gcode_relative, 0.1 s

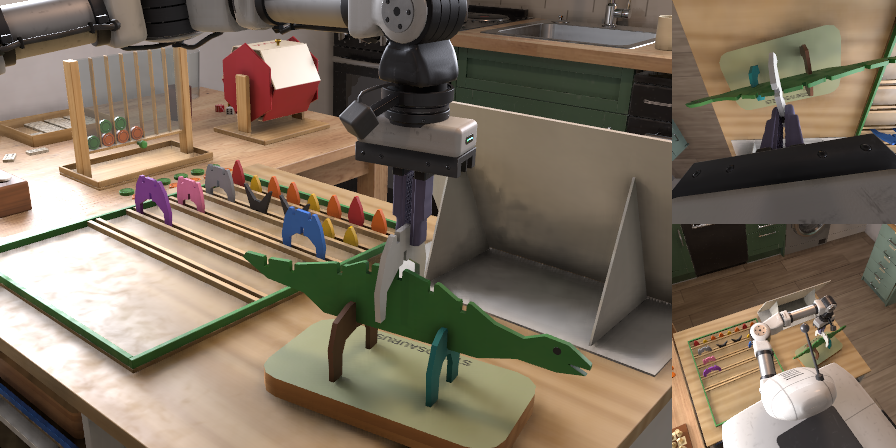R 573 -462 189, 0 0 -100, -10 99 0, 5. Base. Camera -56 -838 487, 74 56 -37, 60 -80 0

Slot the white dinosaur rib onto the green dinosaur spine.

G91 G1 X-0.2 Y0.2 Z-2.2 A0.0 B0.0 C-0.2 S0.0
